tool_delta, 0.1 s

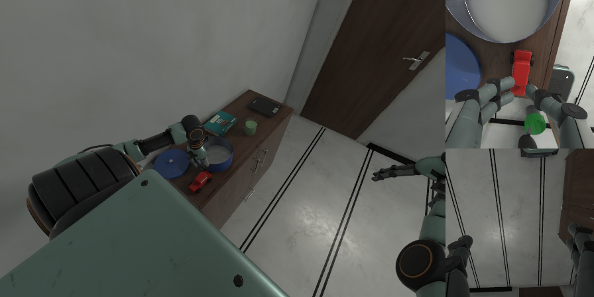R 572 486 227, 0 100 0, -76 0 65, 126, tips 0 -75 146, 12 74 147, -12 74 147. L -106 634 415, -1 100 0, 81 0 -59, 14, tips 0 16 145, 12 -15 146, -12 -15 146. Camera 788, 0 78 63, 100 0 0

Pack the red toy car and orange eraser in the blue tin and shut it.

R502500499500500500500 L493501522501501503543t500523500i500477500m500477500
